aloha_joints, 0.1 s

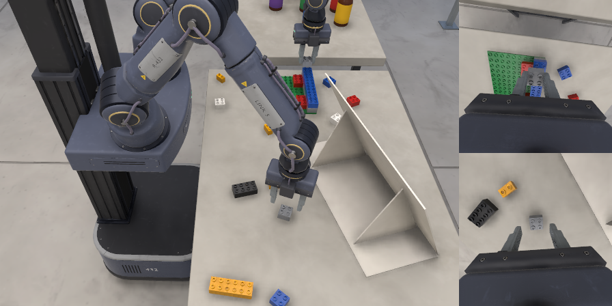R joints -6 38 -33 100 2 40 88, 453 -344 58, 0 1 -100, 94 -33 -1, 56. L joints 10 47 18 80 -38 62 -65, 557 213 93, -1 0 -100, 100 4 -1, 30. Torso joints 454. Base. Camera 328 -894 851, -2 67 -75, 100 3 0
[0.175, 0.826, 0.309, 1.388, -0.665, 1.083, -1.131, 0.28, -0.103, 0.663, -0.582, 1.747, 0.037, 0.694, 1.528, 0.51, 0.454, 0.000, 0.000, 0.000]

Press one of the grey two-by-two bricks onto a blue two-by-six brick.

[0.188, 0.859, 0.305, 1.355, -0.677, 1.072, -1.169, 0.00, -0.103, 0.662, -0.583, 1.748, 0.037, 0.695, 1.528, 0.51, 0.454, 0.000, 0.000, 0.000]
